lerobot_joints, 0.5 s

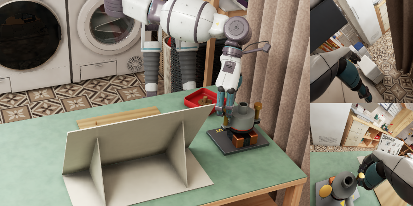R joints 97 12 -86 71 43 -88 92, 879 46 139, 0 2 -100, 86 -52 -1, 16, tips 21 40 153, 34 77 154, 9 77 154. L joints 35 46 37 87 49 -95 -27, 572 775 199, 0 0 -100, -100 0 0, 119, tips 21 13 152, 30 -130 154, 6 -130 154. Torso joints 514. Camera 2231 -368 1035, -84 11 -53, 12 99 2
{"right_j1.pos": 96.8, "right_j2.pos": 11.8, "right_j3.pos": -85.9, "right_j4.pos": 70.8, "right_j5.pos": 42.6, "right_j6.pos": -87.9, "right_j7.pos": 91.6, "right_grip.pos": 14, "right_thumb_x.pos": 21.3, "right_thumb_y.pos": 40.0, "right_thumb_z.pos": 152.9, "right_index_x.pos": 33.8, "right_index_y.pos": 76.7, "right_index_z.pos": 154.1, "right_middle_x.pos": 8.6, "right_middle_y.pos": 76.7, "right_middle_z.pos": 153.9, "left_j1.pos": 34.5, "left_j2.pos": 46.1, "left_j3.pos": 36.8, "left_j4.pos": 87.0, "left_j5.pos": 48.9, "left_j6.pos": -95.1, "left_j7.pos": -27.1, "left_grip.pos": 100, "left_thumb_x.pos": 21.4, "left_thumb_y.pos": 13.5, "left_thumb_z.pos": 151.9, "left_index_x.pos": 30.0, "left_index_y.pos": -129.6, "left_index_z.pos": 153.6, "left_middle_x.pos": 5.8, "left_middle_y.pos": -130.1, "left_middle_z.pos": 154.5, "t1.pos": 514.2}

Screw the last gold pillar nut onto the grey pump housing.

{"right_j1.pos": 96.2, "right_j2.pos": 4.1, "right_j3.pos": -83.7, "right_j4.pos": 59.6, "right_j5.pos": 42.2, "right_j6.pos": -101.6, "right_j7.pos": 108.4, "right_grip.pos": 1, "right_thumb_x.pos": 23.9, "right_thumb_y.pos": 63.2, "right_thumb_z.pos": 144.0, "right_index_x.pos": 31.8, "right_index_y.pos": 65.4, "right_index_z.pos": 150.2, "right_middle_x.pos": 8.1, "right_middle_y.pos": 65.5, "right_middle_z.pos": 149.1, "left_j1.pos": 34.3, "left_j2.pos": 46.0, "left_j3.pos": 36.9, "left_j4.pos": 87.0, "left_j5.pos": 48.8, "left_j6.pos": -95.1, "left_j7.pos": -27.1, "left_grip.pos": 100, "left_thumb_x.pos": 21.4, "left_thumb_y.pos": 13.5, "left_thumb_z.pos": 151.9, "left_index_x.pos": 30.0, "left_index_y.pos": -129.6, "left_index_z.pos": 153.6, "left_middle_x.pos": 5.8, "left_middle_y.pos": -130.1, "left_middle_z.pos": 154.5, "t1.pos": 514.9}
